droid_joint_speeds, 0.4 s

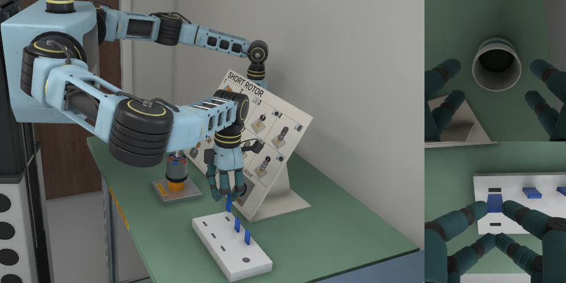R joints 80 52 -92 111 -100 82 -50, 437 -187 96, 0 0 -100, 33 -94 0, 11, tips 19 -14 130, 19 14 131, -19 6 128, -19 -6 128. L joints 79 41 -89 53 -92 80 13, 592 362 80, 0 0 -100, 100 2 0, 66, tips 19 42 131, 19 -41 131, -19 -41 131, -19 41 131. Torso joints 731. Base. Camera 307 -1137 677, 9 90 -42, 100 -8 5

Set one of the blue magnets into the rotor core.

[0.04, -0.06, 0.03, 0.12, 0.01, 0.07, 0.18, 1.00, 0.000, 0.000, 0.000, 0.000, 0.000, 0.000, 0.000, 0.000, 0.000, 0.000, 0.000, 0.000, 0.00, 0.00, 0.00, 0.00, 0.00, 0.00, 0.00, 0.41, 0.000, 0.000, 0.000, 0.000, 0.000, 0.000, 0.000, 0.000, 0.000, 0.000, 0.000, 0.000, 0.000, 0.000, 0.000, 0.000]
